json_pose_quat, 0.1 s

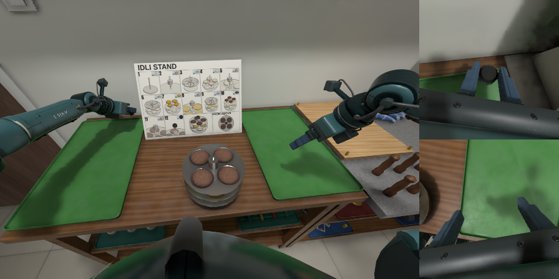R 421 -329 153, 38 14 -91, 35 -94 0, 90. L 759 283 80, 74 -27 -62, -34 -94 0, 31. Base. Camera 111 -9 479, 72 -8 -69, -11 -99 0
{"right": {"position": [0.421, -0.329, 0.153], "rotation": [0.037, -0.963, -0.172, -0.205], "gripper": 0.090}, "left": {"position": [0.759, 0.283, 0.080], "rotation": [0.077, 0.885, -0.156, 0.431], "gripper": 0.031}, "base": [0.000, 0.000, 0.000]}

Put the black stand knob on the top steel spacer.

{"left": {"position": [0.758, 0.282, 0.087], "rotation": [0.076, 0.885, -0.156, 0.431], "gripper": 0.018}}
